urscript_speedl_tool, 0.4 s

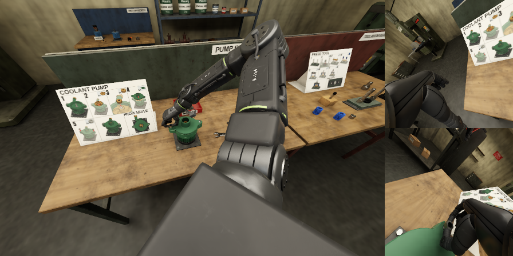R -111 477 443, -8 100 2, -96 -7 -25, 5, tips 14 25 90, 16 50 91, 6 37 53, -8 35 48, -18 34 44. L -476 293 121, 0 100 0, 83 0 -56, 81, tips 13 10 103, 18 -89 104, 3 -90 105, -11 -90 102, -24 -88 86. Base. Head -56 48. Camera 598, 0 74 67, 100 0 0

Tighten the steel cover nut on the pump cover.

speedl(in_tool([-0.001, -0.006, -0.001, -0.03, 0.06, 1.95]), a=5) # right
rq_move(255) # right
set_thumb([0.000, 0.000, 0.000]) # right
set_index([0.000, 0.000, 0.000]) # right
set_middle([0.000, 0.000, 0.000]) # right
set_ring([0.000, 0.000, 0.000]) # right
set_little([0.000, 0.000, 0.000]) # right
speedl(in_tool([-0.001, 0.000, 0.000, 0.00, 0.00, 0.00]), a=5) # left
rq_move(0) # left
set_thumb([0.000, 0.000, 0.000]) # left
set_index([0.000, 0.000, 0.000]) # left
set_middle([0.000, 0.000, 0.000]) # left
set_ring([0.000, 0.000, 0.000]) # left
set_little([0.000, 0.000, 0.000]) # left
set_base([0.000, 0.000, 0.000])
set_head([0.00, 0.00])
